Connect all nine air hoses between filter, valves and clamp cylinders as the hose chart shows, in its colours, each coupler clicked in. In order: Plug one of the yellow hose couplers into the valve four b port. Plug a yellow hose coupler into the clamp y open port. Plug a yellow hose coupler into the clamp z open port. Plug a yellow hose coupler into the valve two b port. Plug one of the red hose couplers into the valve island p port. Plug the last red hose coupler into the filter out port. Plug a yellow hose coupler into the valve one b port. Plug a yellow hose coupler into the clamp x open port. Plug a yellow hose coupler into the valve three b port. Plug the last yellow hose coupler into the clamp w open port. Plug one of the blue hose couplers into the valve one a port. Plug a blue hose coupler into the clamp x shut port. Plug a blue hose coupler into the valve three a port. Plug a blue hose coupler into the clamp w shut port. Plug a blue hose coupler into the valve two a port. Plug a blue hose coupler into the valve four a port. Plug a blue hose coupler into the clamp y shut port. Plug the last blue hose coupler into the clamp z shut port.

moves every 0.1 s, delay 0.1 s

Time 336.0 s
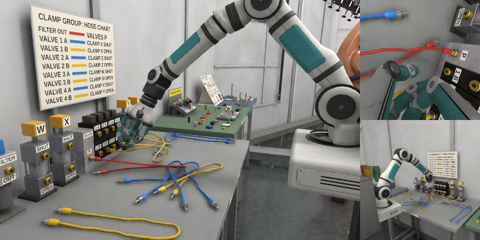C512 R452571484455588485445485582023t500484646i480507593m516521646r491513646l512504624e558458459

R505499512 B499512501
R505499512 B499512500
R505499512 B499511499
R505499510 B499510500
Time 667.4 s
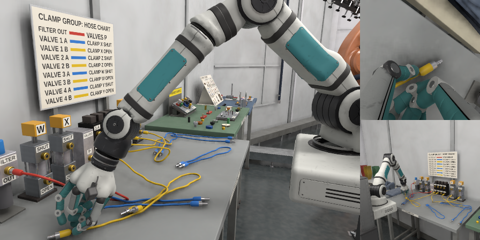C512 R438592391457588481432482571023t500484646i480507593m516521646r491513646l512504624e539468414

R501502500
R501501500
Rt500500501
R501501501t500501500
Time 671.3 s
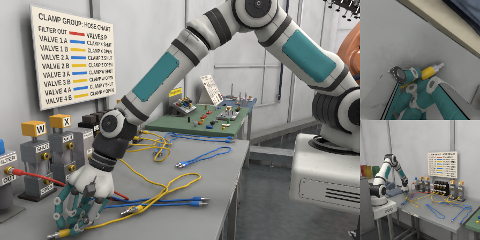C512 R437593391461588474431491572014t500490647i480507593m516521646r494507646l512504624e538470416

Rt500514491r503495498
Rt500512492
Rt500511493r503494498
hold
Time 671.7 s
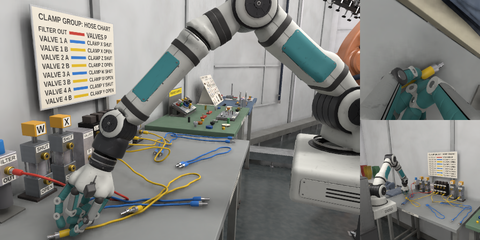C512 R437593391461588474431491572013t500491647i480507593m516521646r494506647l512504624e538470416

hold
R502500500
R502499499
R502498499t500504497
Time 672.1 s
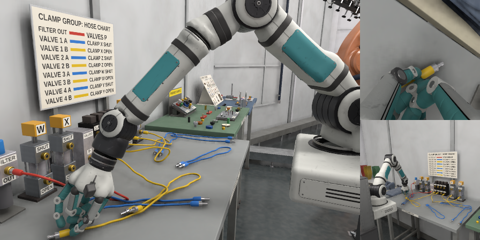C512 R437593391461588474431491572013t500490648i480507593m516521646r494505647l512504624e538470416

R501496500r503494498
R501495500t500504498r504494498
R501494501t500505497
R501495501
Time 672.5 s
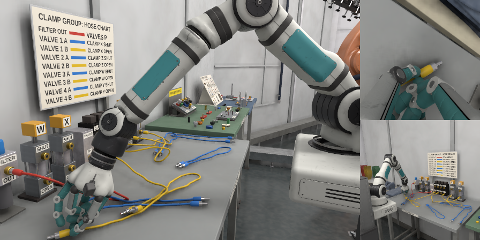C512 R437592390461588474431491572014t500487649i480507593m516521646r494503648l512504624e538469416

R501495501
R501495500
R502496500
hold
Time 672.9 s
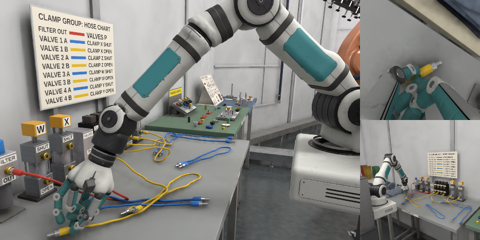C512 R437590390461588474431491572014t500487649i480507593m516521646r495502648l512504624e539468416

R501498501
hold
hold
R501497501
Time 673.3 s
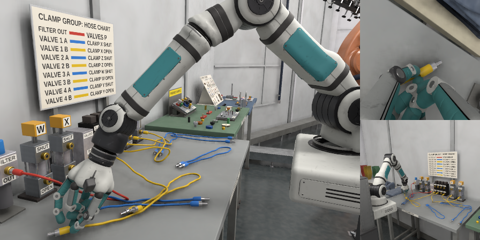C512 R437590390461588474431491572014t500487649i480507593m516521646r495502648l512504624e539468416

R502496502500501501500
R503493503499502502500
R503491504499503502500
R504489506499503503500
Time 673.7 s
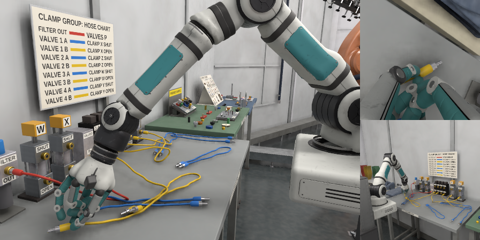C512 R438588391458587474433490574014t500487649i480507593m516521646r495502648l512504624e541466417

R503488506499503503500
R504489506499503503500
R503489506499503503500r504496497
R503489506499503503500r504495497
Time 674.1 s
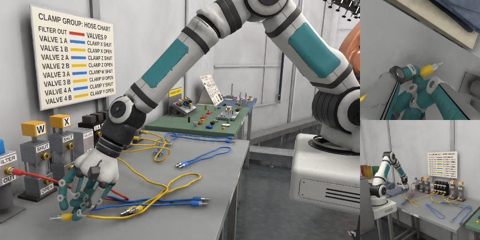C512 R438583394453585475437488577014t500486649i480507593m516521646r495502648l512504624e544462418

R503488507500503503500
R503489507500503503500r504494497
R503489507500503502500
R503489507500503502500r504494497
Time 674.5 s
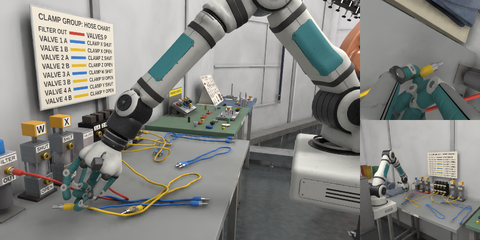C512 R439578397449583477441486580015t500486649i480507593m516521646r495502648l512504624e548459419

R503489506500503503500
R503489506500503503500r504494497
R503491506500503502500
R502493505500502502500r504494497
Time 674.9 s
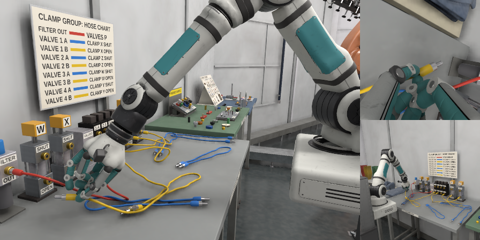C512 R440575399445581479445484582015t500485650i480507593m516521646r495501648l512504624e551457419

R502495503
R502497502
hold
R501499501
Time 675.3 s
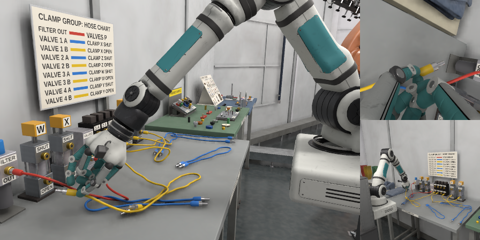C512 R440573400444580480447483583013t500487649i480507593m516521646r495502649l512504624e552456420

hold
Rt500506497
hold
hold
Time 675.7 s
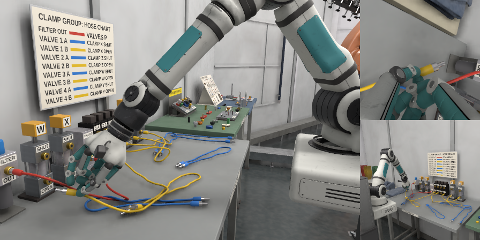C512 R440573400444580480446483583013t500488648i480507593m516521646r495502649l512504624e552456420

R501499502500501501500
R501499505500502502500
R500498509500503502500
R499498512499504503500
